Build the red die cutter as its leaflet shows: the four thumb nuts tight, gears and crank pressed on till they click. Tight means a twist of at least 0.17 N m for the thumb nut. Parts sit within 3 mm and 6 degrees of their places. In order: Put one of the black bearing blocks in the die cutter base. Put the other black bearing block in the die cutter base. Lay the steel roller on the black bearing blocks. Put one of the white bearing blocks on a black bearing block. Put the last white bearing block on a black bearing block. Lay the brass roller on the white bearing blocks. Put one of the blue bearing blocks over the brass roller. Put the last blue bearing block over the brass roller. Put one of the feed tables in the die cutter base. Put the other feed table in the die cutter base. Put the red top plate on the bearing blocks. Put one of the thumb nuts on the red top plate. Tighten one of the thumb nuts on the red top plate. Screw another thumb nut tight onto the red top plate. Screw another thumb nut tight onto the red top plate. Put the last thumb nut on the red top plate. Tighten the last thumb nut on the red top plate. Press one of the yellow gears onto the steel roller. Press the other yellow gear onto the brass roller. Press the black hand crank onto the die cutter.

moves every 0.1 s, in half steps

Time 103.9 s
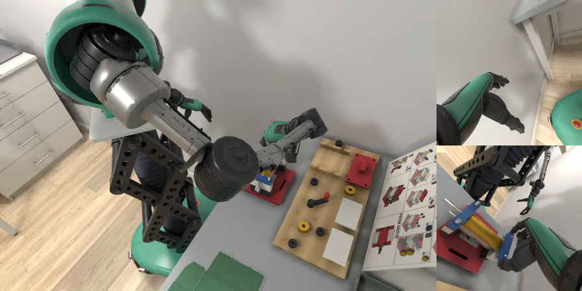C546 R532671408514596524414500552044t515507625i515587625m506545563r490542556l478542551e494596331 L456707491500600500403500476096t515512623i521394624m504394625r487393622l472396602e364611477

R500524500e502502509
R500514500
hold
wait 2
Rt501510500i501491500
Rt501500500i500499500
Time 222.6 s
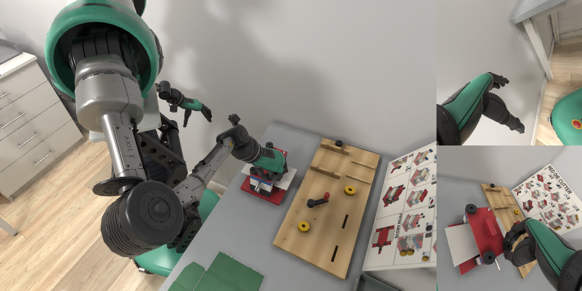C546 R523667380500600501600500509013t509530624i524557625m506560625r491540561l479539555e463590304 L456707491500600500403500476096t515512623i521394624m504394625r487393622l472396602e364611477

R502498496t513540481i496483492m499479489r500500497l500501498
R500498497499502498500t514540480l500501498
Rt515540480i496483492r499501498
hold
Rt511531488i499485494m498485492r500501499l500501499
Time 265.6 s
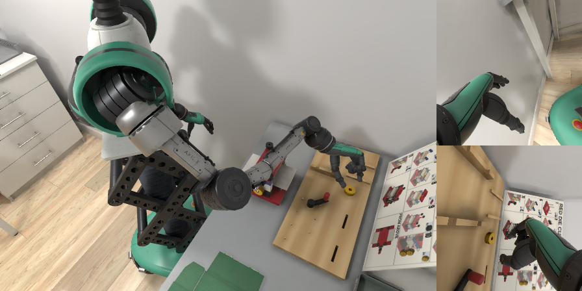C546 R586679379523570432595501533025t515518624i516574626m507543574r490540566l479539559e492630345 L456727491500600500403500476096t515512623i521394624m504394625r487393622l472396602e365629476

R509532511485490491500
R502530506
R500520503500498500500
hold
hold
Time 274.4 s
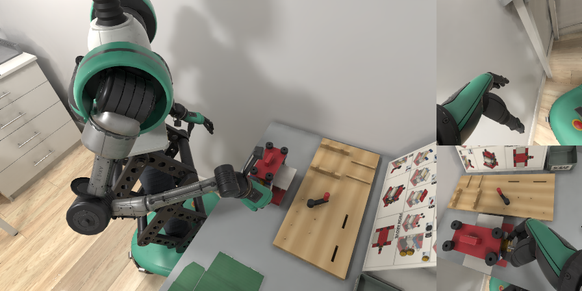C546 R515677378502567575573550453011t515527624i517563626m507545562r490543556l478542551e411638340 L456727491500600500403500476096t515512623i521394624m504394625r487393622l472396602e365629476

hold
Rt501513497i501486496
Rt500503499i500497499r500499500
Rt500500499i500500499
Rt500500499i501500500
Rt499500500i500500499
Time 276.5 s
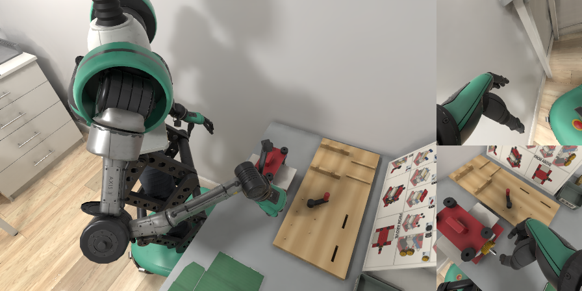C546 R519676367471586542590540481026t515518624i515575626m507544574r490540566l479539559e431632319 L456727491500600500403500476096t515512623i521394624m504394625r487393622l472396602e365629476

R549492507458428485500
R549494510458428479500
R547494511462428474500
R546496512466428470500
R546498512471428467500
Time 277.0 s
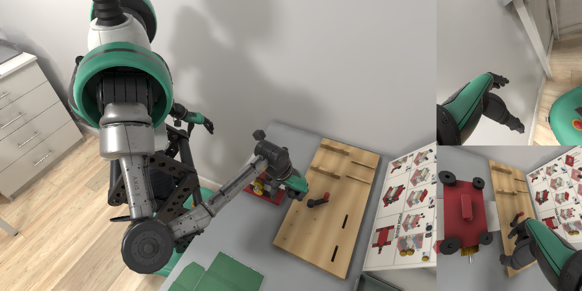C546 R532675367480597486591524533026t515518624i515575626m507544574r490540566l479539559e455624311 L456727491500600500403500476096t515512623i521394624m504394625r487393622l472396602e365629476

R546500512476428463500
R544504514480428462500
R543508512486430460500
R541510511491432459500
R537512509496438462500
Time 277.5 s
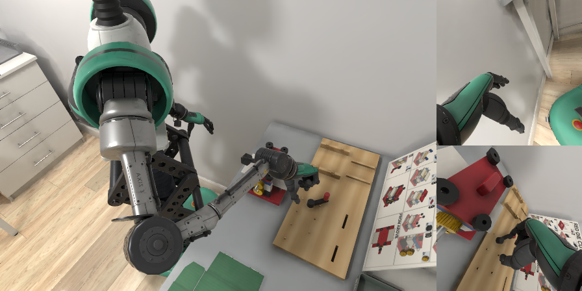C546 R546676368530590469557509582026t515518624i515575626m507544574r490540566l479539559e459616306 L456727491500600500403500476096t515512623i521394624m504394625r487393622l472396602e365629476

R533514507500448467500
R525518506500460474500
R518520504502472483500
R510522503503486490500
R503518500503494495500
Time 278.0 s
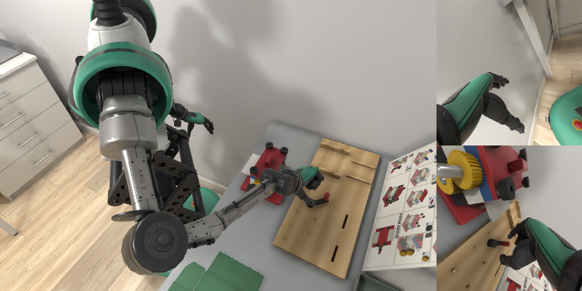C546 R554680369556581482529501596026t515518624i515575626m507544574r490540566l479539559e462610304 L456727491500600500403500476096t515512623i521394624m504394625r487393622l472396602e365629476

R498512501502498499500
hold
hold
hold
R497508500t500501500i500498500
R497518500503500500500t501506499i501493499r500500499
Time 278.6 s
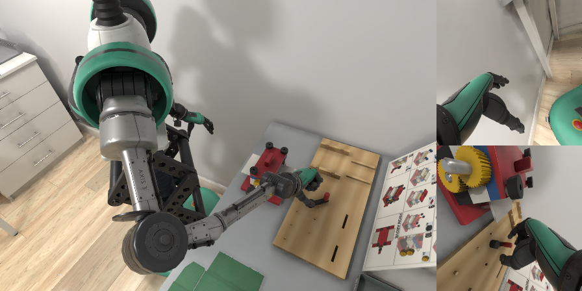C546 R554683370557581483528501596026t515518624i515575626m507544574r490540566l479539559e462611304 L456727491500600500403500476096t515512623i521394624m504394625r487393622l472396602e365629476

R499528498t500502500i500498500r500500501
R502532499r500500501
R503528500
R500522500
R498512501
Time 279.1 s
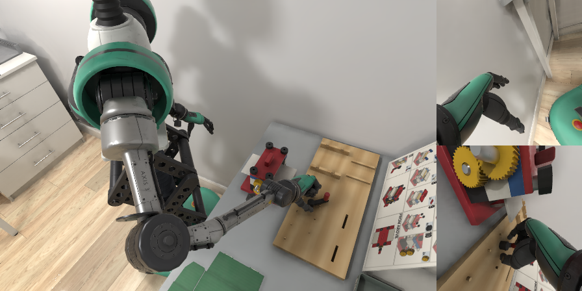C546 R554690369556581484528500596023t515520624i515573626m507544574r490540567l479539559e462615306 L456727491500600500403500476096t515512623i521394624m504394625r487393622l472396602e365629476

R498504501
R500500500
hold
Rt500503500i500496500
Rt500505500i500494500
R502498499500500503500t500505500i500494500
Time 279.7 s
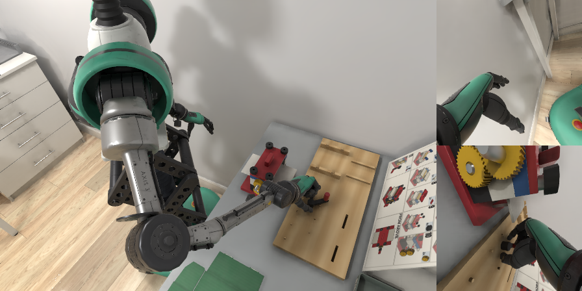C546 R554691369556581484528500596018t515523624i515569626m507544574r490540567l479539559e461616306 L456727491500600500403500476096t515512623i521394624m504394625r487393622l472396602e365629476

Rt500504500i500494500
R500500500499500498500t500504500i501494500
Rt500504500i501494500
Rt500504500i501494500
Rt499500500i500498500
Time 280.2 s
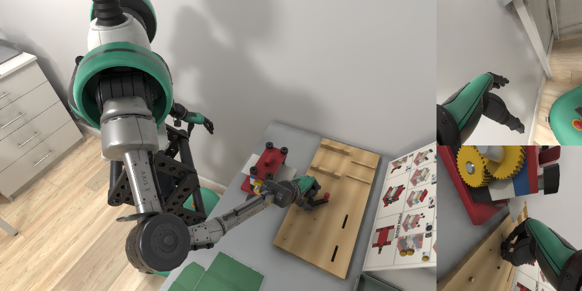C546 R554691369556581484528500596010t515528625i516562626m507544574r490540567l479539559e462616306 L456727491500600500403500476096t515512623i521394624m504394625r487393622l472396602e365629476

Rt500507498i501492497r500500499
Rt501515495i502485494m500500497r500500497l500500497
R500496500t502521493i503481492l501500497
R500484500500502500500m500500497r500500497
R497470500501504502500i503481493m500500497r500500497l501501498
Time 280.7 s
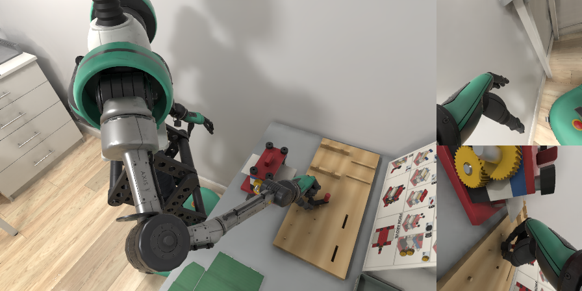C546 R554689369556581484528500596007t515530624i516559625m507544571r490540563l479539557e461615306 L456727491500600500403500476096t515512623i521394624m504394625r487393622l472396602e365629476

R492462499502512509500m500500497r500500497l500500498
R483460498501524517500m500500497r500500497l500500498
R473462495502540529500m500500497r500500497l500500498
R467466493507554538500
R460472491512564544500m500500497r500501497l500501498
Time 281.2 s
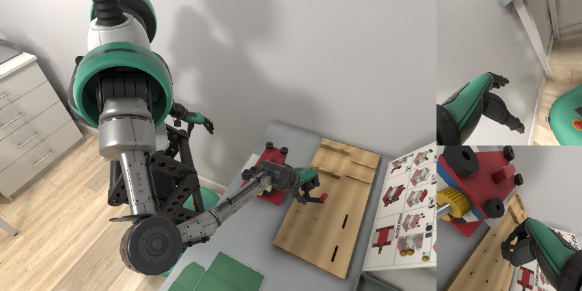C546 R547680368532591474554505584007t515530624i516560625m507544566r490540559l479540553e458616306 L456727491500600500403500476096t515512623i521394624m504394625r487393622l472396602e365629476

R457478491516570546500
R454484490522572547500
R454490488528572545500m500501498r499501499l500501499
R452494484532572541500
R452496482536572535500e446526512
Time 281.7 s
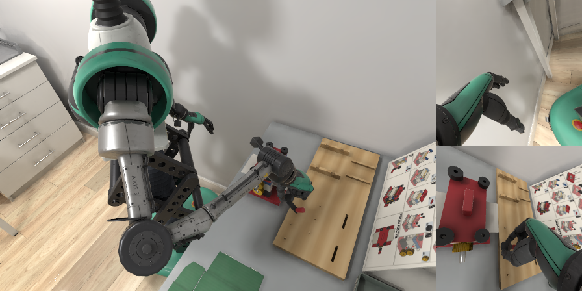C546 R533676366480598494591520537007t515530624i516560625m507545563r490541557l478541551e452622309 L456727491500600500403500476096t515512623i521394624m504394625r487393622l472396602e365629476

R451498483540570532500r500502499e425530518
R448502485544570529500
R446504487547572524500
R446504487548572518500
R444504488547570511500
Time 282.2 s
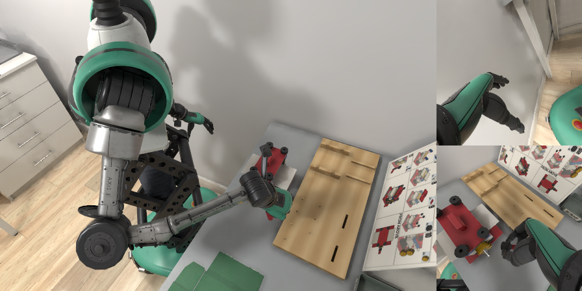C546 R519675364475582552592537486007t515530624i516560625m507545563r490543556l478542551e426629318 L456727491500600500403500476096t515512623i521394624m504394625r487393622l472396602e365629476

R445506492548568506500
R455508498542560502500
R464508503536550497500
R475506510528538496500e435486554
R486506514519528498500e460480524
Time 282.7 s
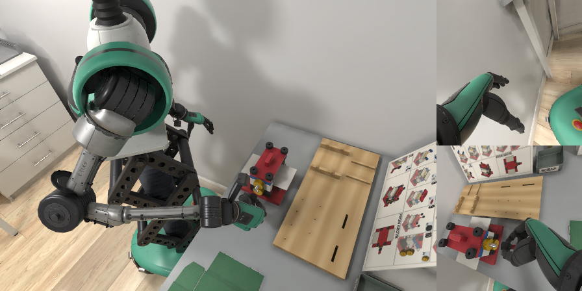C546 R509676365511556582577548457007t515530624i516560625m507545563r490543556l478542551e400629338 L456727491500600500403500476096t515512623i521394624m504394625r487393622l472396602e365629476

R499504518512514499500e486488501
R508502519e502498493
R506502513500500500500e505502493
Re500500497
R500498503500500500500
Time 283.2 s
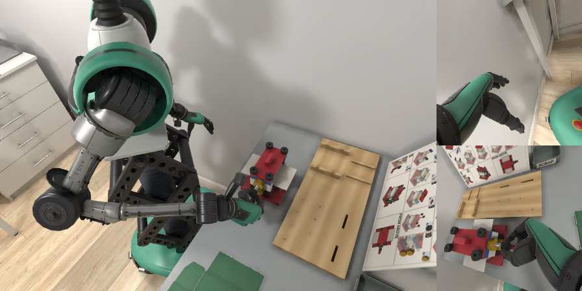C546 R510677369517552584574550455007t515530624i516560625m507545563r490543556l478542551e398628338 L456727491500600500403500476096t515512623i521394624m504394625r487393622l472396602e365629476

R500500500
hold
R500500500498502497500e496494498
R501500502494504492500e490488497
R498500501495504494500e492488493
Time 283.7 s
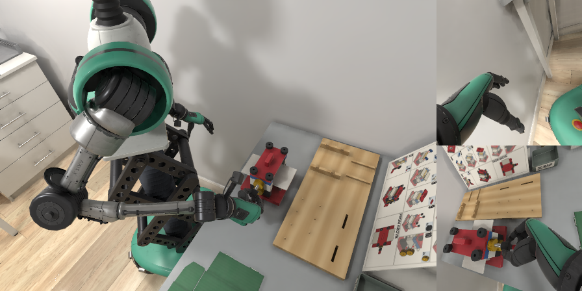C546 R510677369520553582575546452007t515530624i516560625m507545563r490543556l478542551e397626338 L456727491500600500403500476096t515512623i521394624m504394625r487393622l472396602e365629476

R500500503496502495500
R501500504e499498496
R503498508e503500498
R505500509
R505500509
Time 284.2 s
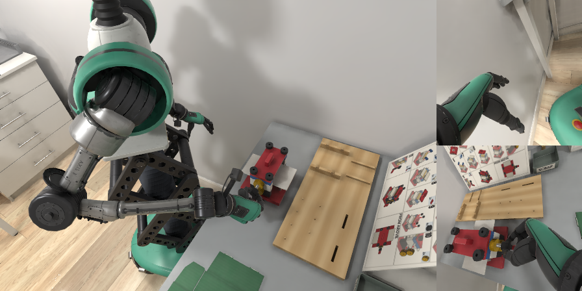C546 R510677371521554582575544451005t515532623i516558625m507545563r490543556l478542551e397626337 L456727491500600500403500476096t515512623i521394624m504394625r487393622l472396602e365629476

R502500506t502518494i504481492
hold
R501498502
hold
hold
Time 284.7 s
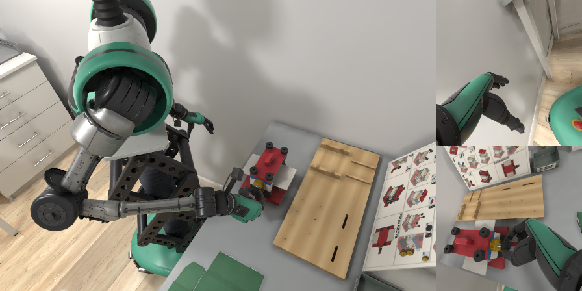C546 R511677371521554582575544451006t513531624i521560626m507545563r490543556l478542551e398627338 L456727491500600500403500476096t515512623i521394624m504394625r487393622l472396602e365629476

R496498495t505518494
R492498486
R490498485
R494498489t506519494i499479491
hold
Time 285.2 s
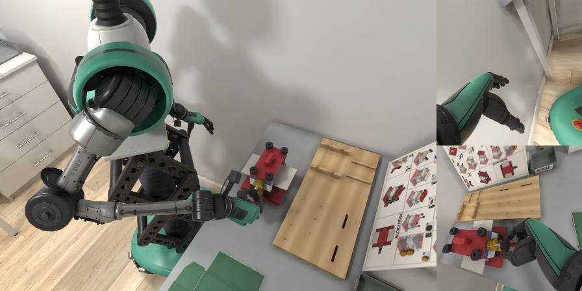C546 R509677369521554582575544451007t515531624i520560626m507545563r490543556l478542551e397625337 L456727491500600500403500476096t515512623i521394624m504394625r487393622l472396602e365629476

hold
hold
R500504503499506506500
R498506504499512511500e499506508
R500504503500512510500e502500499
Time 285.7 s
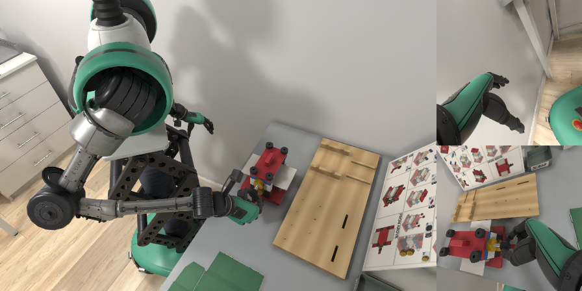C546 R509678369523555580570548447007t517530624i519560626m507545563r490543556l478542551e396626338 L456727491500600500403500476096t515512623i521394624m504394625r487393622l472396602e365629476

R500502500499508508500e504498492
R502500503
R503500508
R504500512
R504500512t500519494i500481492
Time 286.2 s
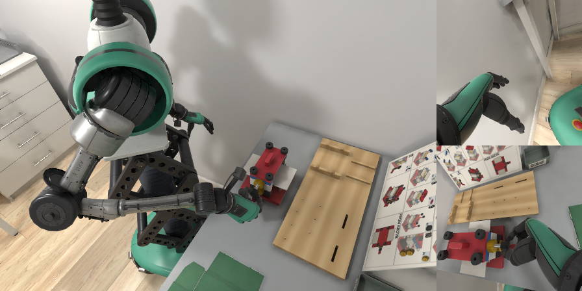C546 R510678370524556579567550445005t516531624i519558625m507545563r490543556l478542551e397626338 L456727491500600500403500476096t515512623i521394624m504394625r487393622l472396602e365629476

hold
hold
hold
R498500494
R493500488
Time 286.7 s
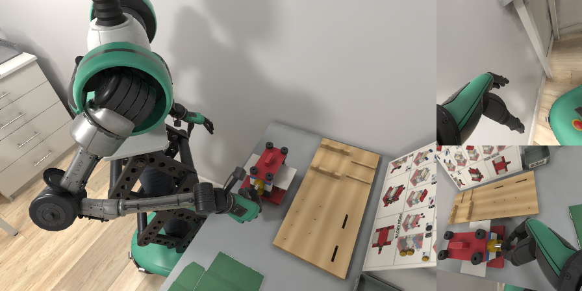C546 R510678370523556580567550445007t514530624i516559625m507545563r490543556l478542551e397626337 L456727491500600500403500476096t515512623i521394624m504394625r487393622l472396602e365629476

R494500489
hold
hold
hold
R503496500499494493500
R504494499497488487500
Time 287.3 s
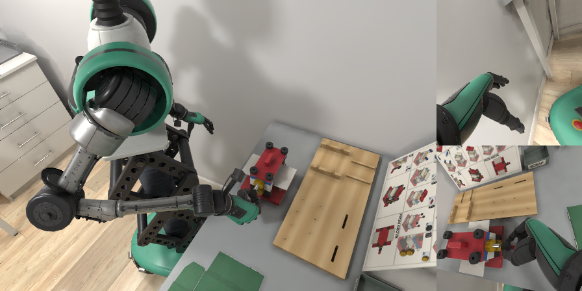C546 R509678369523556580569548446007t514530624i516559625m507545563r490543556l478542551e397625336 L456727491500600500403500476096t515512623i521394624m504394625r487393622l472396602e365629476

R503494498499488488500
R503496500499490493500
R504498505499494496500
R505498506
R505500509
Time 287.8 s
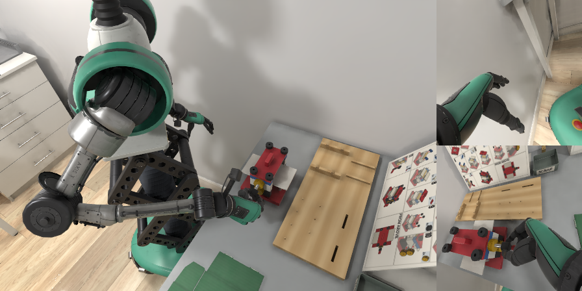C546 R510677369521555581576543451007t514530624i516559625m507545563r490543556l478542551e398623332 L456727491500600500403500476096t515512623i521394624m504394625r487393622l472396602e365629476

R506500511
hold
Rt503520493
hold
hold
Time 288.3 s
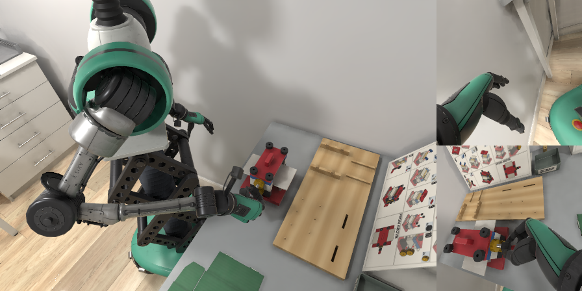C546 R511677371521555581576543451004t515532624i516557625m507545563r490543556l478542551e399624333 L456727491500600500403500476096t515512623i521394624m504394625r487393622l472396602e365629476

R505500509
R510500515
R511500517498500501500
R510500515
hold
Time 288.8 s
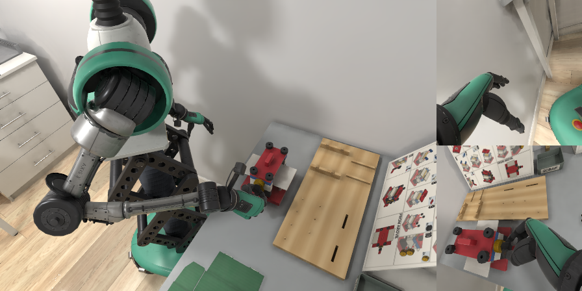C546 R513677373521556580576543451005t514531624i516557625m507545563r490543556l478542551e400627335 L456727491500600500403500476096t515512623i521394624m504394625r487393622l472396602e365629476

R503500508
hold
hold
R500500503
R499500498
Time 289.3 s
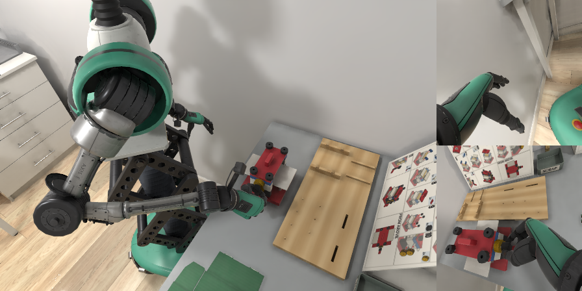C546 R513677373521556580576543451007t514530624i516559625m507545563r490543556l478542551e400627335 L456727491500600500403500476096t515512623i521394624m504394625r487393622l472396602e365629476

R498500497
R498502497
hold
hold
R499500498t501517495i503484494
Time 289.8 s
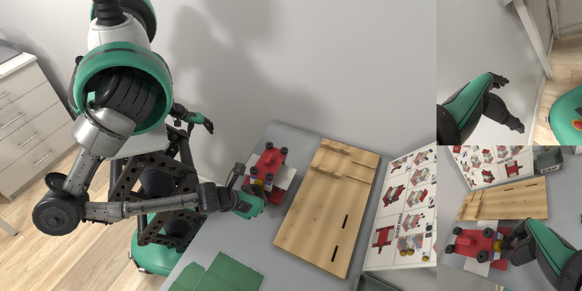C546 R513677373521556580576543451007t516529624i516558625m507545563r490543556l478542551e400627335 L456727491500600500403500476096t515512623i521394624m504394625r487393622l472396602e365629476

Rt500506499i501495499
Rt500499500i500501500
Rt500499500i499501500
Rt500499500i500501500
Rt500498500i500502500
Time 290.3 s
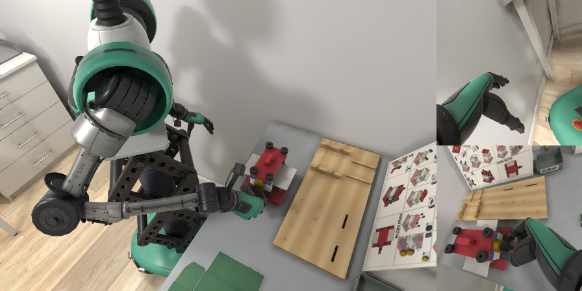C546 R512677373521556580576543451011t516527625i516561626m507545563r490543556l478542551e400627335 L456727491500600500403500476096t515512623i521394624m504394625r487393622l472396602e365629476

Rt499495499i499507499m500500502r500499501l500499501
Rt499491499i499512499r500499502l501498503
Rt499495500i499510500m499499507r500498506l500498505
Rt500498500m499500506r500499504
R499500498m500500506r500497504
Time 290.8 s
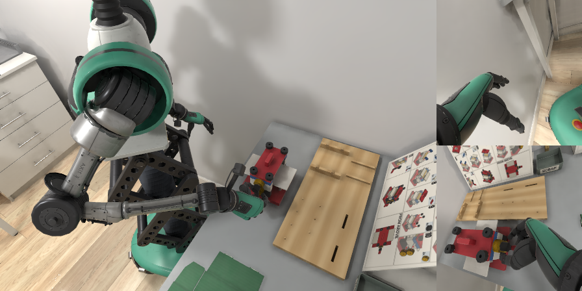C546 R512677373521556580576543451024t515520624i515573625m506544569r490541561l478539556e400626334 L456727491500600500403500476096t515512623i521394624m504394625r487393622l472396602e365629476

R492500486t500501500m500500502r500498504l501500502
R486498473m500500502
R484488467500498500500m500500502l500500502
R490476467500496500500r500501501l500500502
R502452468500492500500m500500502r500501501e499486486
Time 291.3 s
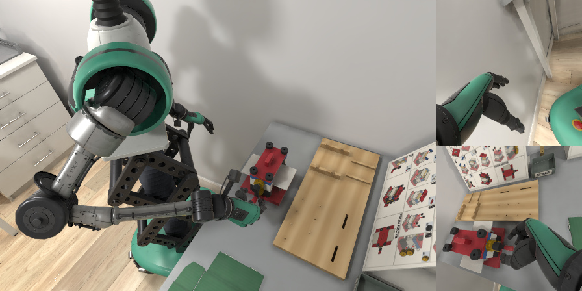C546 R509673365519556581577543452023t515520624i515573625m506544573r490540565l478539559e398620330 L456727491500600500403500476096t515512623i521394624m504394625r487393622l472396602e365629476

R515430468500486500500r500501501e509514505
R531416468500478500500m500499501e534538501
R542416469500474500500e562530469
R546432468500476500500
R544452468502480499500
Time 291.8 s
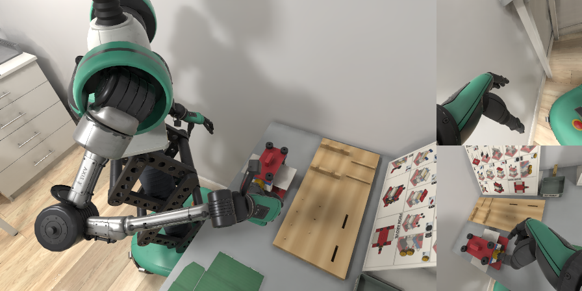C546 R518653357503556583585542468023t515520624i515573625m506543574r490540566l479539559e408625324 L456727491500600500403500476096t515512623i521394624m504394625r487393622l472396602e365629476

R533468474502488499500
R519476482500494500500
R508486491
hold
R500500500
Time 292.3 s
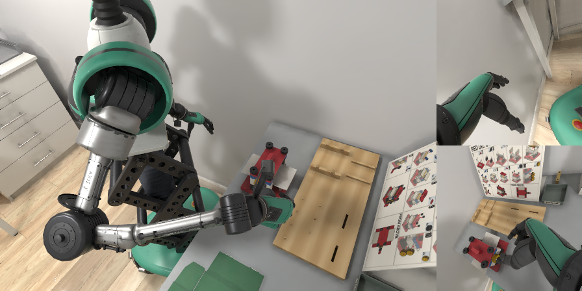C546 R521649353499556583586542472023t515520624i515573625m506543574r490540566l479539559e416625319 L456727491500600500403500476096t515512623i521394624m504394625r487393622l472396602e365629476

hold
hold
hold
hold
hold
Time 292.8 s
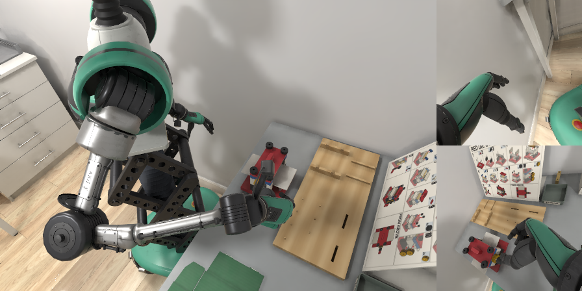C546 R521649353499556583586542472023t515520624i515573625m506543574r490540566l479539559e415625319 L456727491500600500403500476096t515512623i521394624m504394625r487393622l472396602e365629476

done
